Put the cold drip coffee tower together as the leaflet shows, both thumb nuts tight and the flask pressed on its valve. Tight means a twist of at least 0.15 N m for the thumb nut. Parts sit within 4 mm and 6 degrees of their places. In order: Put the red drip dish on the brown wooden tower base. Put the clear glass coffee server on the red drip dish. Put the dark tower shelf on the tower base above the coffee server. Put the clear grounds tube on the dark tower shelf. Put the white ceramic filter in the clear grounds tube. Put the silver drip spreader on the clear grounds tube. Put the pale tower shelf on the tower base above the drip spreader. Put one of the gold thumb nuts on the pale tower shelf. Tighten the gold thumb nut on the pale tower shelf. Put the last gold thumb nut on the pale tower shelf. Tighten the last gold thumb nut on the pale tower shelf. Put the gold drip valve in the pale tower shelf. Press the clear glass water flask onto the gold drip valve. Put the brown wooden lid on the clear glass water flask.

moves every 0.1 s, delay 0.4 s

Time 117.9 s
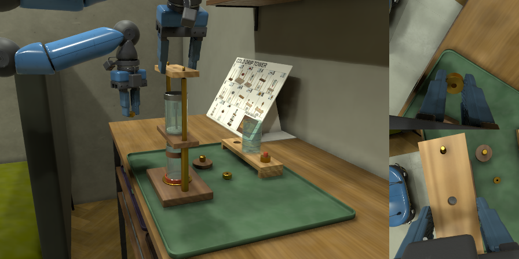C517 R490523432488594531594501535058e430483373 L451562490500600500573500568022e379517457

hold
hold
hold
hold
hold
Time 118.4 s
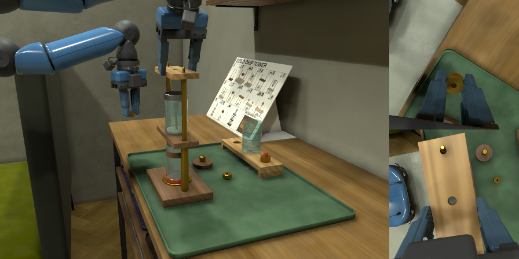C517 R490524432488594532594500535058e430483373 L451562490500600500573500568022e379517457

hold
hold
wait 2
R499498499 L501498500
R500490496 L505492502499497499500
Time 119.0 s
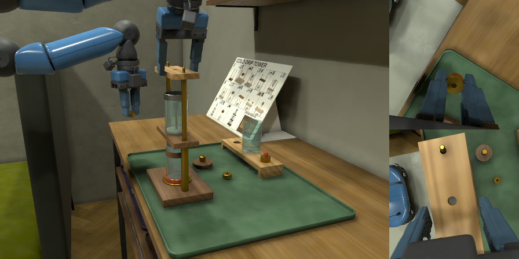C517 R490524432488594531594500535075e430483373 L451562490500600500573500568022e379517457

R502482493501501500500 L511484504498494498500
R504477490504503502500 L519474505498489497500
R504478486508506503500 L525468504497485497500
R505488477512510503500 L528464499497481497500
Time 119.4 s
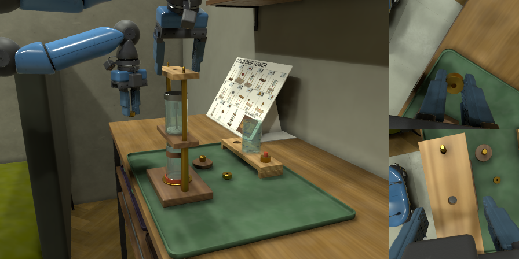C517 R490522431488594531594500535075e430483373 L452561490500600500572500569022e380516458

R506501467514511504500 L529463494498477497500
R505512461514510503500 L527466488499475497500
R504520458511509502476 L524470484500475498500
R501526458508507502500 L521473482500475499500
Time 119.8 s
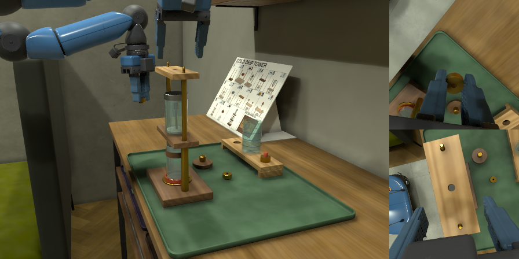C517 R493514423489588546597500523075e431489366 L464546492506600496551500586022e388505462

R498529460506506501500 L519474480500474499500
R495532461503504500500 L518476478500474500500
R492533462500503500500 L517476476500475500500
R489534463498503500500 L516475472500475500500
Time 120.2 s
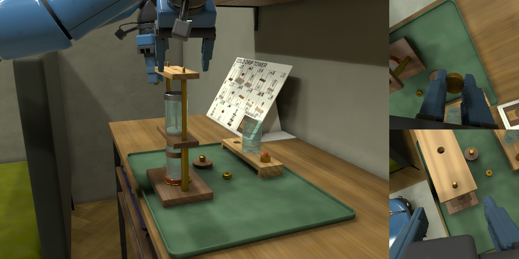C517 R494523405493580560599500511075e428506351 L475533484509600499514500599022e395494459

R487535464497502500500 L515476469499475501500
R485536465495502500500 L512476465499476502500
R483536466494502500500 L507477462499478502500
R480535467494503500500 L501482461499482503500
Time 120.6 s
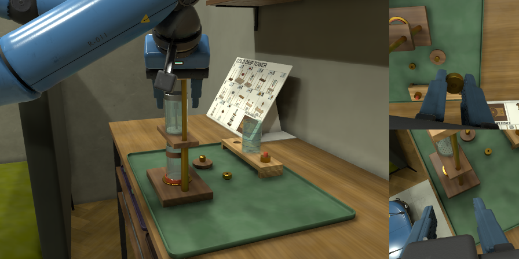C517 R491539388497580560600500506051e420519341 L482522473508600502475500597022e401484453

R478535469494504500500 L497489464498487504500
R477535470494506500500 L495499474497493503500
R477534471495508501500 L495508485497497503500
R476532473496510501500 L497508494498498502500
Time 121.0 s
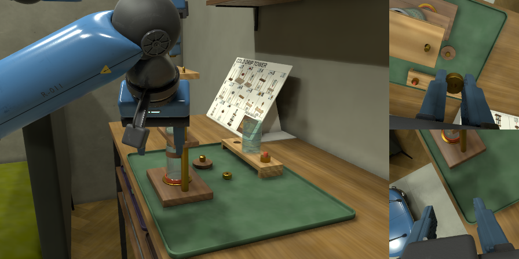C517 R483555372499585553600500501051e409529334 L485514456503600503446500584022e406474444

R476529476497511500500
R480523481498509500500
R486516486498507500500 L499499500
R493508492
